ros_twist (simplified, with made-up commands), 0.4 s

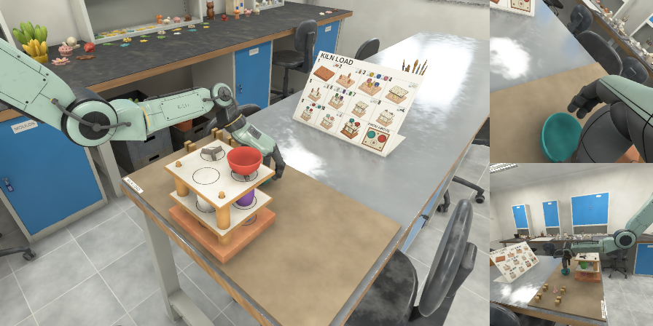R 730 -62 62, 0 0 -100, 50 -87 0, 87, tips 19 3 149, 31 109 150, 8 109 150, -14 49 80. Base. Camera 214 -606 645, 52 61 -60, 77 -64 0

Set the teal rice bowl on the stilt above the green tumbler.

twist: {linear: {x: 0.000, y: -0.001, z: -0.026}, angular: {x: 0.00, y: 0.00, z: -0.01}}
gripper: {position: 0.071}
thumb: {thumb_x: 0.000, thumb_y: 0.014, thumb_z: 0.000}
index: {index_x: 0.000, index_y: -0.015, index_z: 0.000}
middle: {middle_x: 0.000, middle_y: -0.015, middle_z: 0.000}
ring: {ring_x: 0.000, ring_y: 0.000, ring_z: 0.000}
cmd_vel: {linear: {x: 0.000, y: 0.000}, angular: {z: 0.000}}
